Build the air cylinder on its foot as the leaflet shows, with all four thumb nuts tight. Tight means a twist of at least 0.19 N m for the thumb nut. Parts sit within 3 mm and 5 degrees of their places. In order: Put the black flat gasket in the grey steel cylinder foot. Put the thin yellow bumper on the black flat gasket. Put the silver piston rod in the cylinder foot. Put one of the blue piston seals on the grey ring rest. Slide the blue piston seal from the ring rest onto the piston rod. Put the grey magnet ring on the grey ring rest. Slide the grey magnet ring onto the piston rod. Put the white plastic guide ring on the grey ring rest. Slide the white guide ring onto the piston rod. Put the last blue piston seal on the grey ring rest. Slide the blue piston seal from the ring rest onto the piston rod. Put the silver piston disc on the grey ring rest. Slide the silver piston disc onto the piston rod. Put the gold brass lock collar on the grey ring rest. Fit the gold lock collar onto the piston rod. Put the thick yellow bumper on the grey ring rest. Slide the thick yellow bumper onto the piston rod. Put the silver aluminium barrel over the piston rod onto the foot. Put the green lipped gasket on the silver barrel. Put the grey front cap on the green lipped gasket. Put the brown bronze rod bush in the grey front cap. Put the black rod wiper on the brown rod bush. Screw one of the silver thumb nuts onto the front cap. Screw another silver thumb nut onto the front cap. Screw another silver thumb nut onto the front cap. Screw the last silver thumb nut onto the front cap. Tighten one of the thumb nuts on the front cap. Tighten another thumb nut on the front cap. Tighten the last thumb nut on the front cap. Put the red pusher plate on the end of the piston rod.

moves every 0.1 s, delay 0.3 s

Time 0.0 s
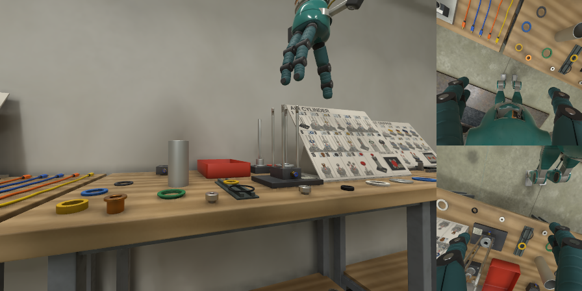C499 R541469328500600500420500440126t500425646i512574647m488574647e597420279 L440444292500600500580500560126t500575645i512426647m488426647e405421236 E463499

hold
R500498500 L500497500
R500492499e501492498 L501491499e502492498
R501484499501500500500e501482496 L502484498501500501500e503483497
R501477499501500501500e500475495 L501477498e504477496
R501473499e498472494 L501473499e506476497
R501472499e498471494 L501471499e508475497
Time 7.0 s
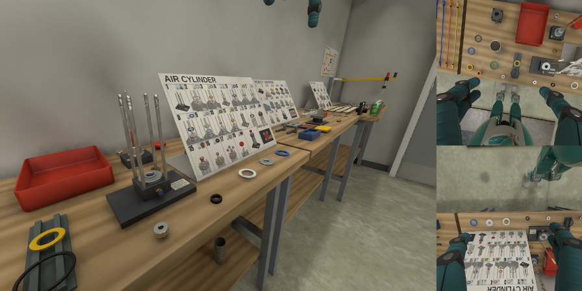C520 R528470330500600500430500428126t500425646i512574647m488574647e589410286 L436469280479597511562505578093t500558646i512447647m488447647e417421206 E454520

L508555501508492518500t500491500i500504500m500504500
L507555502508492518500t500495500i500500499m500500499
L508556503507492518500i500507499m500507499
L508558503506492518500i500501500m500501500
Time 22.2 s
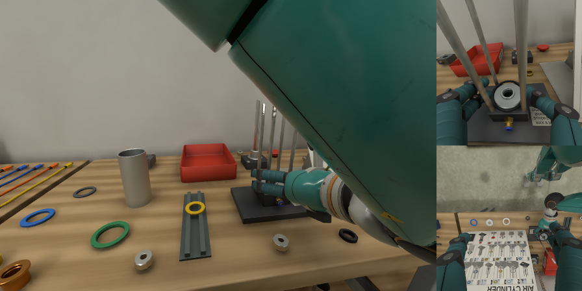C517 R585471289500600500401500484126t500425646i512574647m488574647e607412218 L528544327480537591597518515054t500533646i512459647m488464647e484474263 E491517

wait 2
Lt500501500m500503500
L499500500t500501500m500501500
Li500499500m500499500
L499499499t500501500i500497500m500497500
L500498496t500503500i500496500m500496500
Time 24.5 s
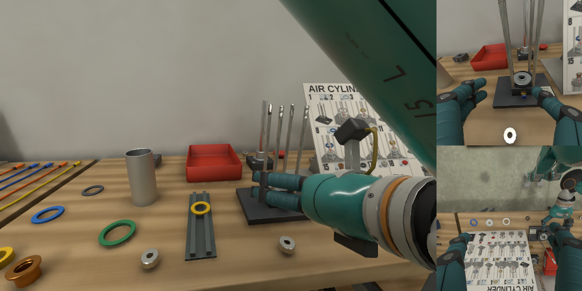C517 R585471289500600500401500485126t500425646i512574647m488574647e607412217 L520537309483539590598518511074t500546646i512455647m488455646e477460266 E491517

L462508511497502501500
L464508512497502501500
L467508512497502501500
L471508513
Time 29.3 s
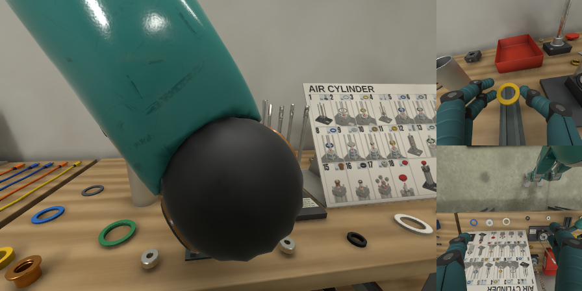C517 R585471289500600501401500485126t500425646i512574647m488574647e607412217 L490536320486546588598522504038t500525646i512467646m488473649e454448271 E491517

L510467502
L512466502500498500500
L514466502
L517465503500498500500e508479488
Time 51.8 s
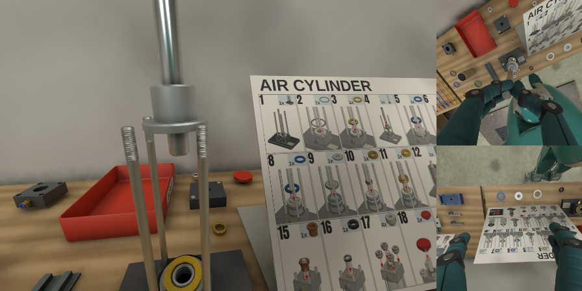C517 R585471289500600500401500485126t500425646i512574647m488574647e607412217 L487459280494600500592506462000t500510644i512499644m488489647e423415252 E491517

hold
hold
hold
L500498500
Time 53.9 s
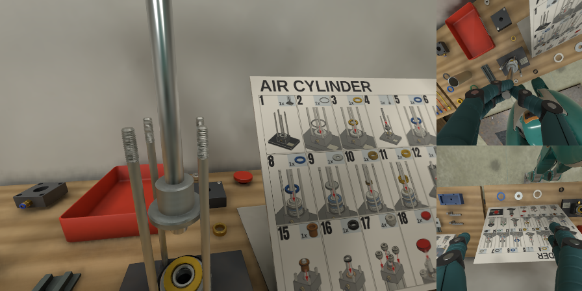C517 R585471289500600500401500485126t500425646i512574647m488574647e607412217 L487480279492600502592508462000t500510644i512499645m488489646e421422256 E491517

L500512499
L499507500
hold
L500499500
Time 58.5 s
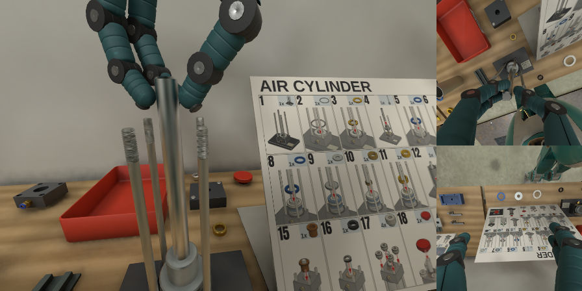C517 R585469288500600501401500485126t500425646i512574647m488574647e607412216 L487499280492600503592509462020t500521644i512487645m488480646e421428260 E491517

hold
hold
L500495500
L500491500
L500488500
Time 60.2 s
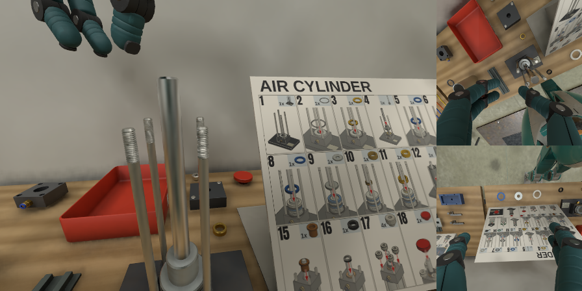C517 R585469288500600501401500485126t500425646i512574647m488574647e607412216 L472489283492600504589509454030t500524645i512477647m488476646e407427254 E491517

L470518511500507500500
L469520512500507500500
L468521512500507501500
L468522512501507501500
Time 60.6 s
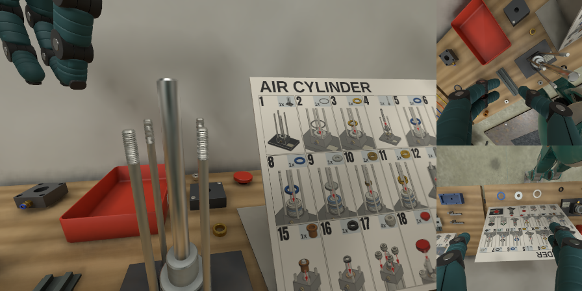C517 R585470288500600502401500485126t500425646i512574647m488574647e607412215 L459496287493600505584509447030t500524645i512477647m488476646e397433251 E491517

L470523512501507500500e482512491
L473523511500506500500
L475522511500505500500
L478520509500504500500
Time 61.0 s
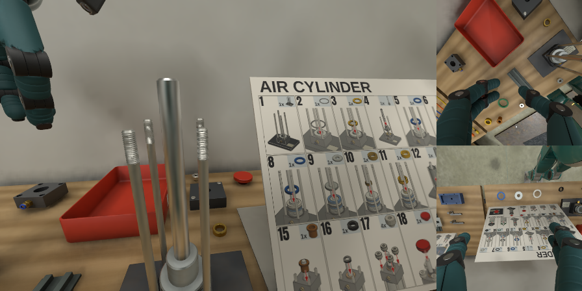C517 R585469288500600502401500485126t500425646i512574647m488574647e607412215 L445506293493600506578509438030t500524645i512477647m488476646e388439247 E491517

L482519507500503500500
L485517506
L487513505
L493507503
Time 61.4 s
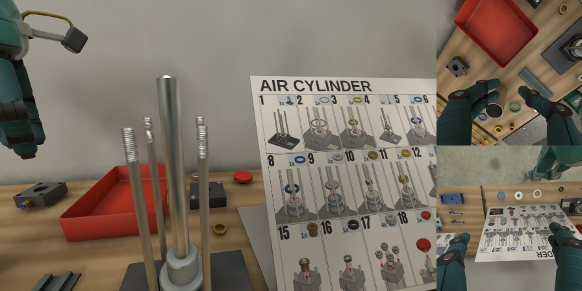C517 R585469288500600502401500485126t500425646i512574647m488574647e607412215 L435515297494600506574509433030t500524645i512477647m488476646e383444245 E491517

L498502501
hold
L500500500500501500500
hold
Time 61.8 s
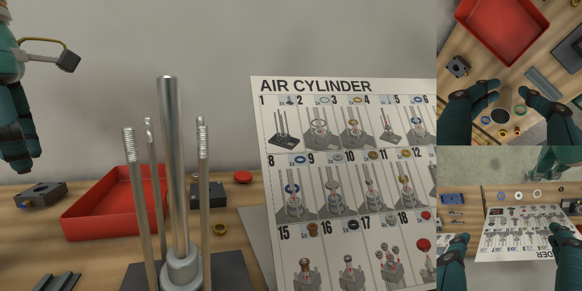C517 R585469288500600502401500485126t500425646i512574647m488574647e607412215 L432518298494600506574509433030t500524645i512477647m488476646e382446245 E491517

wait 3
L501501500
L501502500
hold
hold
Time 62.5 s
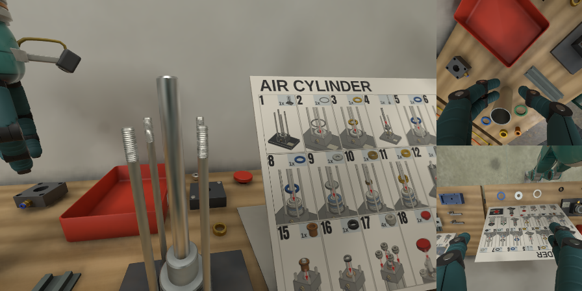C517 R585469288500600502401500485126t500425646i512574647m488574647e607412215 L432518298494600506573509432030t500524645i512477647m488476646e382447245 E491517

hold
B498502500
B494506500
B489512500
R498498498 B483518500
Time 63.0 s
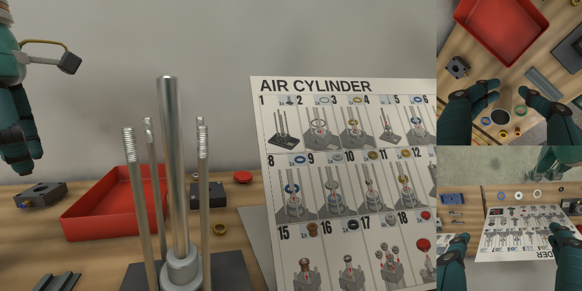C517 R585469288500600502401500485126t500425646i512574647m488574647e607412215 L432519298494600506573509432030t500524645i512477647m488476646e382447245 E491517

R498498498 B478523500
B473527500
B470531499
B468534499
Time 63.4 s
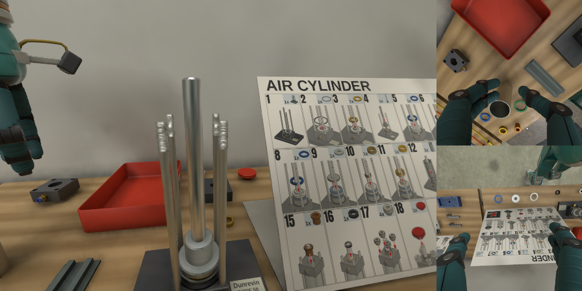C517 R585469288500600502401500485126t500425646i512574647m488574647e607412215 L432519298494600506573509432030t500524645i512477647m488476646e382447245 E491517

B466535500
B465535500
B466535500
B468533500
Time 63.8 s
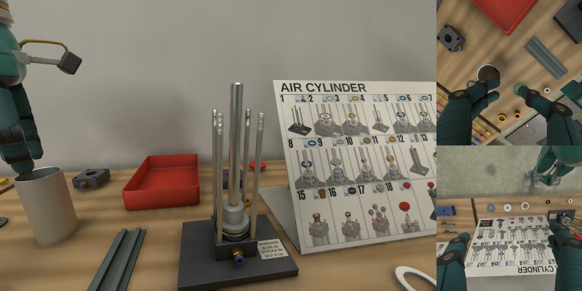C517 R585469288500600502401500485126t500425646i512574647m488574647e607412215 L432519298494600506573509432030t500524645i512477647m488476646e382447245 E491517

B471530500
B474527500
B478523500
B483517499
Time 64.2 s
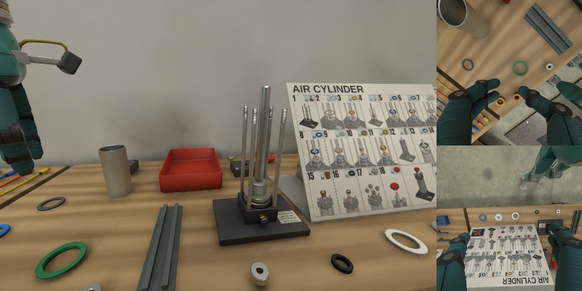C517 R585469288500600502401500485126t500425646i512574647m488574647e607412216 L432519298494600507573509432030t500524645i512477647m488476646e382447245 E491517

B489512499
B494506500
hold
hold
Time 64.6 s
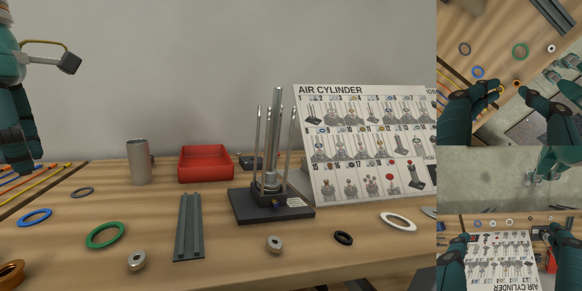C517 R585469288500600502401501485126t500425646i512574647m488574647e607412216 L432519298494600507573509432030t500524645i512477647m488476646e382447245 E491517

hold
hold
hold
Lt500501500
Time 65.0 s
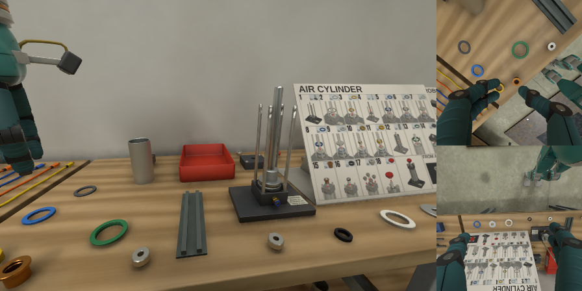C517 R585469288500600502401500485126t500425646i512574647m488574647e607412215 L432519298494600506573509432030t500524645i512477647m488476646e382447245 E491517

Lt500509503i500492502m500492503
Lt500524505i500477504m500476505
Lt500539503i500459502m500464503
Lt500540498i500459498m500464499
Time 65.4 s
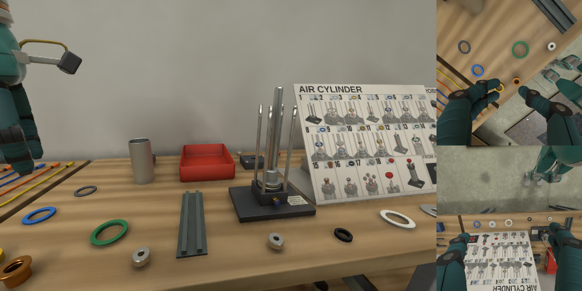C517 R585469288500600502401500485126t500425646i512574647m488574647e607412215 L432519298494600506573509432034t500526646i512475647m488475647e382447245 E491517

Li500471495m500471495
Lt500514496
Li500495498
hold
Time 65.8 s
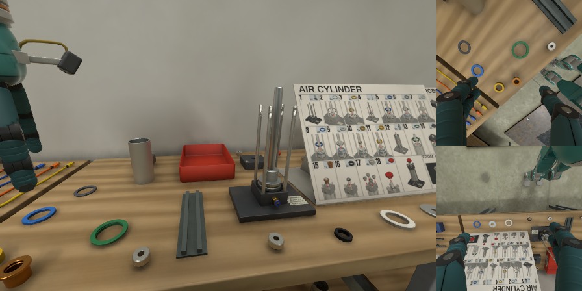C517 R585469288500600502401500485126t500425646i512574647m488574647e607412215 L432519298494600506573509432120t500570648i512431648m488434649e382447245 E491517

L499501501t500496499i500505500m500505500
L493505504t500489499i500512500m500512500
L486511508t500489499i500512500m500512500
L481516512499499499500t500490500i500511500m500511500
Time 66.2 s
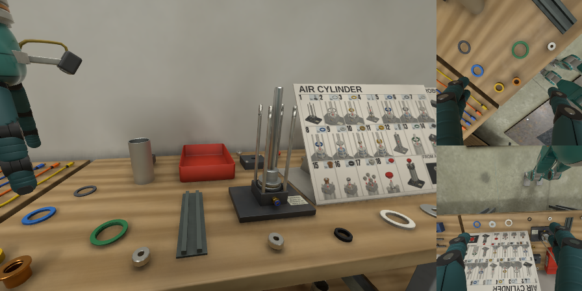C517 R585469288500600502401500485126t500425646i512574647m488574647e607412215 L432519298494600506573509432126t500573646i512428647m488428647e382447245 E491517

L478520514499498498500t500493500i500511500m500511500
L475525517499498498500t500494500i500511500m500511500
L473528520499498498500t500495500i500511500m500511500
L473529521498498498500t500494500i500511497m500511497
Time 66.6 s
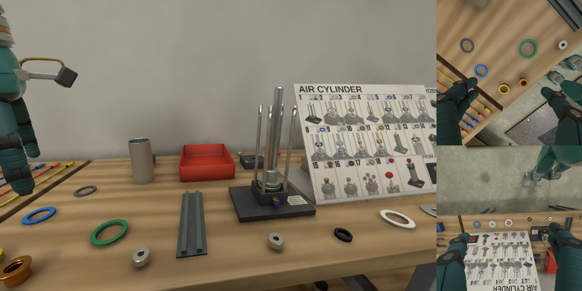C517 R585469288500600502401500485126t500425646i512574647m488574647e607412215 L425525303495600505574507433099t500560646i512443647m488443647e380451245 E491517

L474530520t500492500i500512492m500511493
L478529517499499499500t500491500i500512487m500512487
L481526515499498499500t500491497i500505493m500505493
L485523512t500491493i500503494m500504493
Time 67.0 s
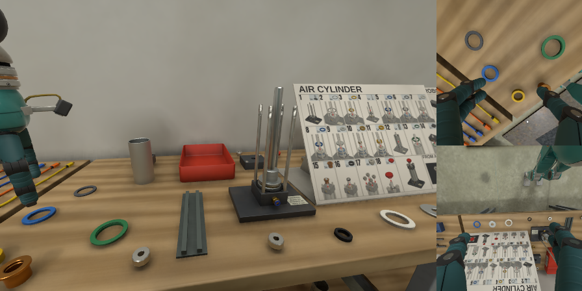C517 R585469288500600502401500485126t500425646i512574647m488574647e607412215 L413538312498600502576503435077t500552646i512459644m488458644e380459247 E491517

L488521510500499499500t500491490m500501497
L492520507t500495494
L496517504t500496494
L499510502500500500500t500497497
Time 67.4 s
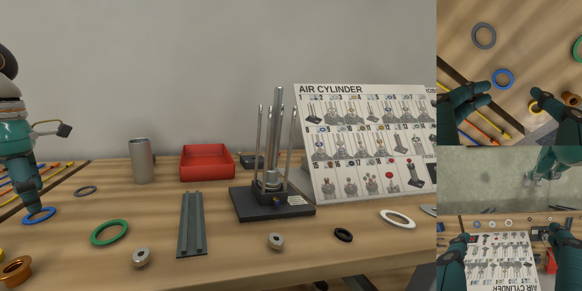C517 R585469288500600502401500485126t500425646i512574647m488574647e607412215 L406549317500600500577501436057t500540639i512466634m488466634e382466251 E491517

Lt500498501i500502499m500503499
Lt500501501i500499500m500501500
Lt500500499i500501500
Lt500499497i500499501m500499501
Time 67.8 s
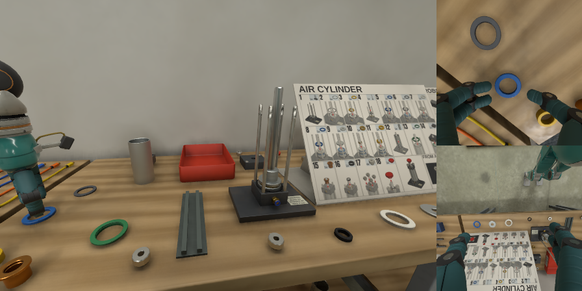C517 R585469288500600502401500485126t500425646i512574647m488574647e607412215 L405553318500600500577500437052t500535634i512467633m488466633e383469252 E491517

Lm500499500
hold
L500499500
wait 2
L500501500
L500506499
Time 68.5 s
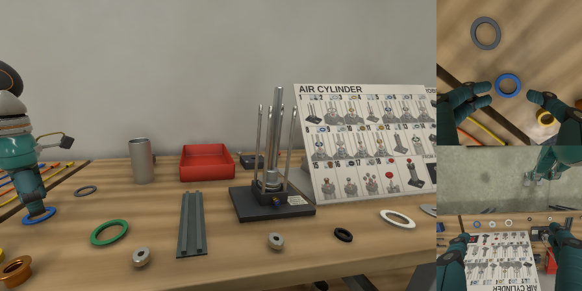C517 R585469288500600502401500485126t500425646i512574647m488574647e607412215 L405553318500600501577500437051t500535633i512466634m488466633e383469252 E491517

L499511499e502502502
L499512499
L500510500
L500509500
L500507500
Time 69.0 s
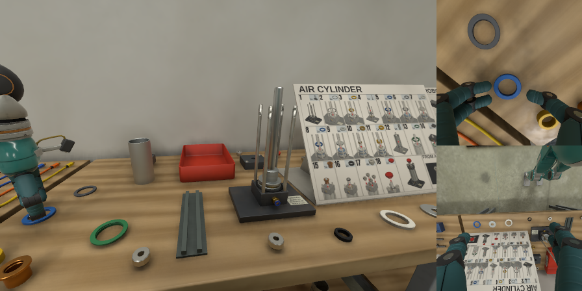C517 R585469288500600502401500485126t500425646i512574647m488574647e607412215 L405556318500600500577500437051t500535633i512466634m488466633e383470252 E491517

L500504500
hold
Lt500501500
hold
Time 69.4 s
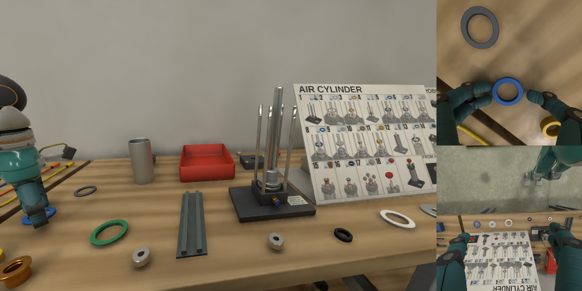C517 R585469288500600502401500485126t500425646i512574647m488574647e607412215 L405559318500600501577500437051t500535632i512466633m488466633e383472253 E491517

Lt500496497i500504497m500504497
Lt500495498i500505498m500505498
Li500505498
Li500505500m500505500
Li500505500m500505500
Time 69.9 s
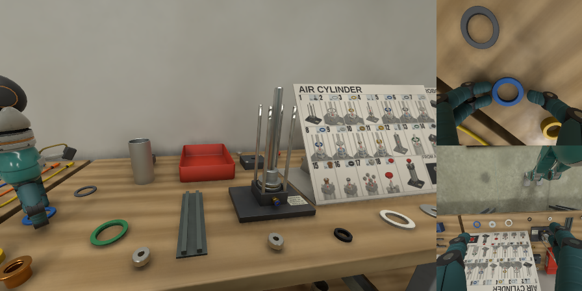C517 R585469288500600502401500485126t500425646i512574647m488574647e607412216 L405559318500600501577500437048t500533630i512468632m488468631e383472253 E491517

L500499500t500496500i500500499m500500499
Lt500493499i500501499m500501499
Lt500492498
Li500503499m500503499
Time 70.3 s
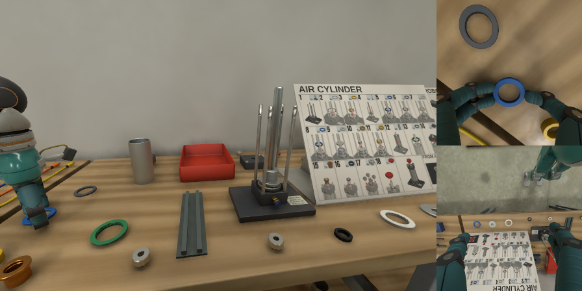C517 R585469288500600502401500485126t500425646i512574647m488574647e607412215 L405560318500600501577500437042t500531630i512473631m488472631e383472253 E491517

Lt500495498
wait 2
L500496500
L500491500
L502487500
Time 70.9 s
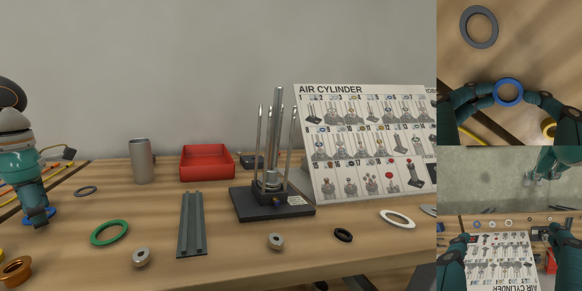C517 R585469288500600502401500485126t500425646i512574647m488574647e607412215 L405559318500600501577500437040t500528630i512471631m488471631e383472253 E491517

L504487498
L508488496
L512488495
L515488493
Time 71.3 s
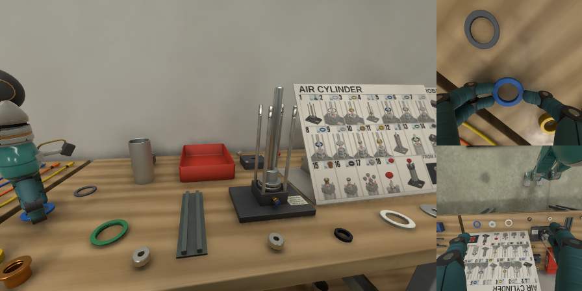C517 R585469288500600502401500485126t500425646i512574647m488574647e607412215 L405555318500600501577500437040t500528630i512471631m488471631e383469252 E491517

L517488491
L520488490
L524487490
L527488489
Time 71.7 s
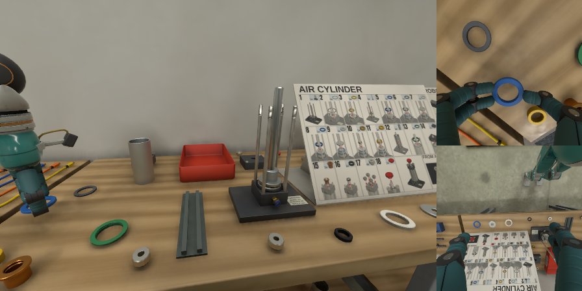C517 R585469288500600502401500485126t500425646i512574647m488574647e607412215 L411550315500600501577501437040t500528630i512471631m488471631e382466251 E491517

L529488489
L530488489
L532488489
L536488491e512490510
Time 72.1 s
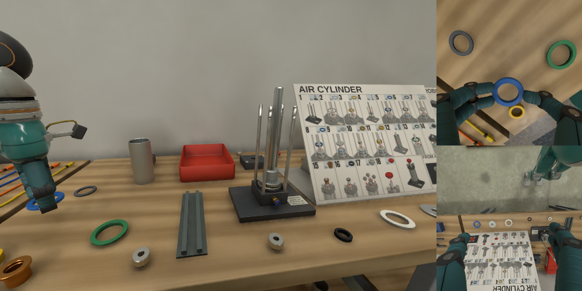C517 R585469288500600502401500485126t500425646i512574647m488574647e607412215 L422545311500600501577501437040t500528630i512471631m488471631e383462251 E491517

L538488492e516490513
L541488493e519492514
L542489495
L542491499
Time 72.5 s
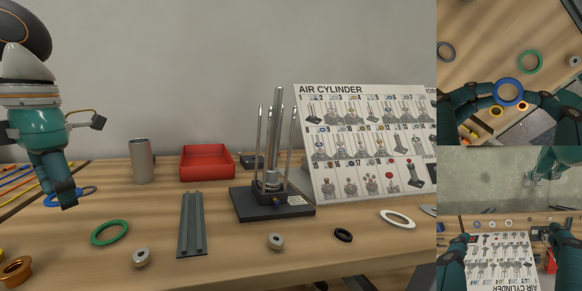C517 R585469288500600502401500485126t500425646i512574647m488574647e607412216 L436539306500600501577501437040t500528630i512471631m488471631e388458255 E491517

L541495503499500499500
L539498506
L537502508
L533505512
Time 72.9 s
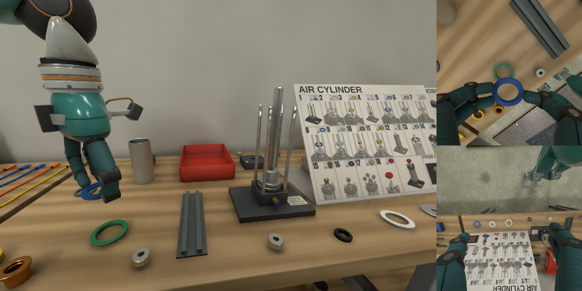C517 R585469288500600502401500485126t500425646i512574647m488574647e607412216 L454535305500600500577500437040t500528630i512471631m488471631e399457262 E491517

L528508516
L522510517
L518512518
L515513518
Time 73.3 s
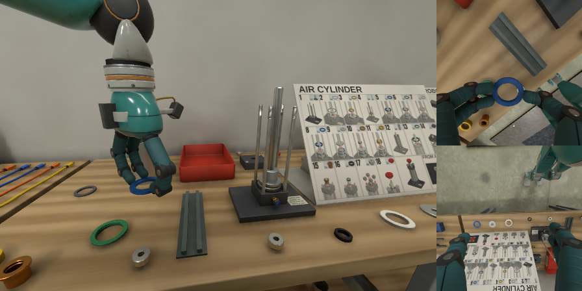C517 R585469288500600502401500485126t500425646i512574647m488574647e607412215 L470536309500600500577500437040t500528630i512471631m488471631e411460269 E491517

L512514518
L509515518
L507515517
L505514516
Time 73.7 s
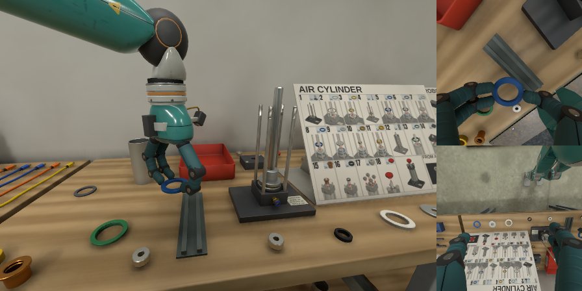C517 R585469288500600502401500485126t500425646i512574647m488574647e607412215 L477542317501600499577499437040t500528630i512471631m488471631e421465273 E491517

L504513514
L503512512
L502512509
L500512505
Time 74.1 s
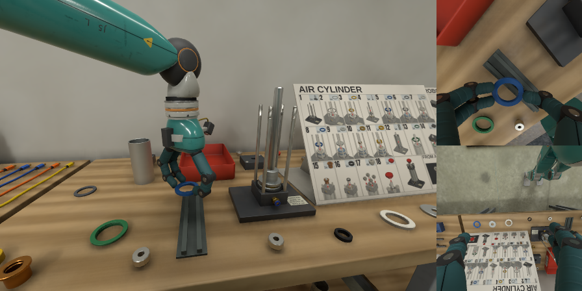C517 R585469288500600502401500485126t500425646i512574647m488574647e607412215 L480548324501600499577499437040t500528630i512471631m488471631e428471275 E491517

L499511502
L500510501
L501509500
hold
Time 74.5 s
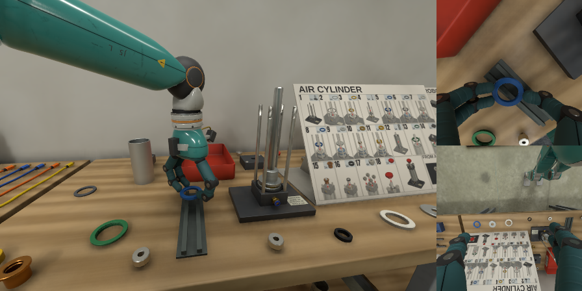C517 R585469288500600502401500485126t500425646i512574647m488574647e607412215 L481553327501600500577499437040t500528630i512471631m488471631e431475275 E491517

hold
hold
Lt500498499i500502500m500502500
Lt500501500i500501500m500501500
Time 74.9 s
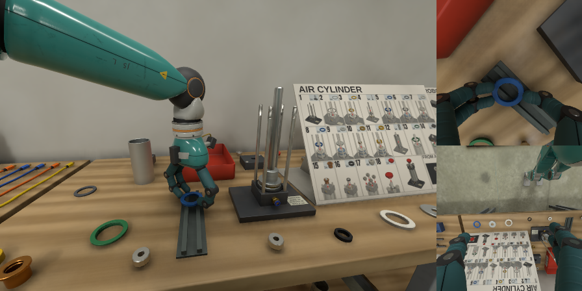C517 R585469288500600502401500485126t500425646i512574647m488574647e607412215 L481556327501600500577499437040t500528630i512471631m488471631e432476275 E491517

Lt500502500i500498500m500498500
Lt500503500i500497500m500497500
Lt500505501i500496501m500496501
hold
hold
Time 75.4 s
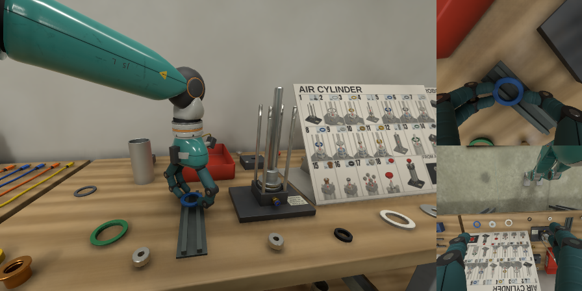C517 R585469288500600502401500485126t500425646i512574647m488574647e607412215 L481556327501600500577500437042t500529630i512470631m488470631e432476275 E491517

hold
hold
L501500501
L501498501
L500494500
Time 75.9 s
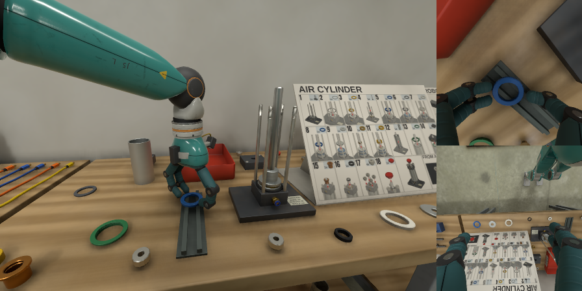C517 R585469288500600502401500485126t500425646i512574647m488574647e607412215 L481556327501600500577500437049t500534631i512467632m488467632e432476275 E491517

L500492500
L500491500
L500490500
L500488500
